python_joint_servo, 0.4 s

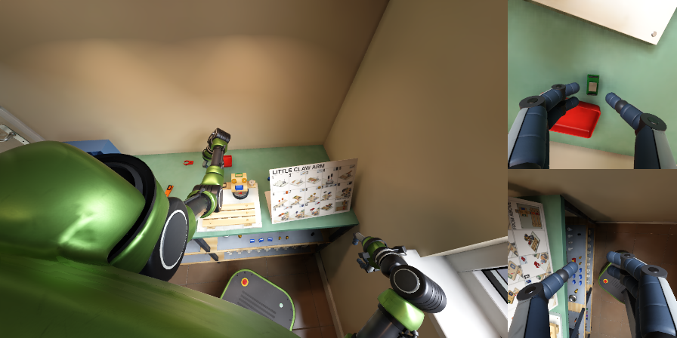R joints 17 -20 143 35 -83 129, 400 -241 982, 26 -1 -97, -75 -63 -19, 41, tips 0 -30 145, 12 28 147, -12 29 147. L joints 27 31 64 -39 -104 -80, 540 529 859, 0 0 -100, -69 72 0, 38, tips 0 28 145, 12 -27 147, -12 -27 146. Torso joints 657. Base. Camera 99 36 1655, 54 28 -79, 46 -89 0
right.servo_j([0.292, -0.352, 2.487, 0.617, -1.443, 2.250])
right.gripper.move(0.041)
right.move_thumb(0.000, -0.030, 0.145)
right.move_index(0.012, 0.028, 0.147)
right.move_middle(-0.012, 0.029, 0.147)
left.servo_j([0.468, 0.533, 1.117, -0.688, -1.815, -1.391])
left.gripper.move(0.038)
left.move_thumb(0.000, 0.028, 0.145)
left.move_index(0.012, -0.027, 0.147)
left.move_middle(-0.012, -0.027, 0.146)
torso.move(0.657)
base.move(0.000, 0.000, 0.000)

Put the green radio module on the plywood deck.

right.servo_j([0.291, -0.352, 2.487, 0.616, -1.443, 2.251])
right.gripper.move(0.042)
right.move_thumb(0.000, -0.029, 0.145)
right.move_index(0.012, 0.029, 0.147)
left.servo_j([0.469, 0.542, 1.044, -0.678, -1.782, -1.338])
left.move_index(0.012, -0.028, 0.147)
base.move(0.000, 0.000, -0.001)
